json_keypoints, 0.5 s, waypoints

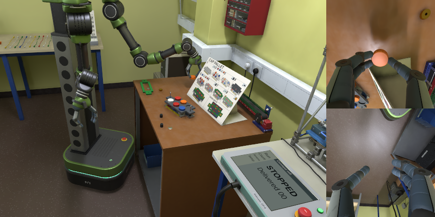R 206 -466 75, 16 0 -99, 55 83 9, 50, tips 0 -34 146, 12 33 146, -12 33 146. L 653 268 108, -2 -1 -100, 95 32 -2, 31, tips 0 24 144, 12 -25 146, -12 -24 146. Base. Camera 835 -1460 826, -19 84 -50, 97 24 4
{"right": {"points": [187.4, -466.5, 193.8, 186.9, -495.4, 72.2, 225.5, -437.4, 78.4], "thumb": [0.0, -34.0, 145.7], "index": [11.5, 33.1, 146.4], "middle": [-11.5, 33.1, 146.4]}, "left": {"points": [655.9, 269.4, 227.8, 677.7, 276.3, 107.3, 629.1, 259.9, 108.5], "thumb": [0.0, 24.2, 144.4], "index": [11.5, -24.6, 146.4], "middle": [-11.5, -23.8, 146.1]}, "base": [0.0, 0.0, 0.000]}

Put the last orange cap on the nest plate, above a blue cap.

{"right": {"points": [187.3, -466.7, 193.7, 186.9, -495.6, 72.1, 225.5, -437.6, 78.3], "thumb": [0.0, -33.9, 145.9], "index": [11.5, 33.4, 146.4], "middle": [-11.5, 33.4, 146.4]}, "left": {"points": [594.6, 102.7, 249.2, 608.6, 105.7, 128.7, 573.6, 97.0, 129.8], "thumb": [0.0, 10.6, 140.4], "index": [11.5, -12.0, 142.4], "middle": [-11.5, -12.6, 142.9]}, "base": [0.1, -0.2, 0.000]}
